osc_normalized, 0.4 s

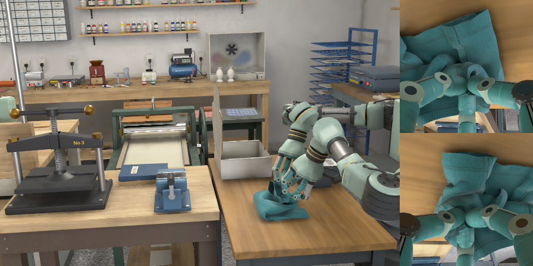R 505 -50 64, 34 25 -91, 13 94 31, 1, tips 0 -10 143, 8 4 142, -7 3 142. L 501 50 64, 36 -23 -90, -19 93 -31, 2, tips 0 10 143, 7 -4 142, -9 -4 143. Base. Camera 853 1266 622, -6 -96 -27, -100 7 -3

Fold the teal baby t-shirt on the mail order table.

[-0.075, -0.004, -0.068, 0.001, -0.162, 0.000, 0.77, 0.000, 0.000, 0.000, 0.000, 0.000, 0.000, 0.000, 0.000, 0.000, -0.074, 0.002, -0.064, 0.006, -0.150, 0.008, 0.75, 0.000, 0.000, 0.000, 0.000, 0.000, 0.000, 0.000, 0.000, 0.000, 0.000, 0.000, 0.000]
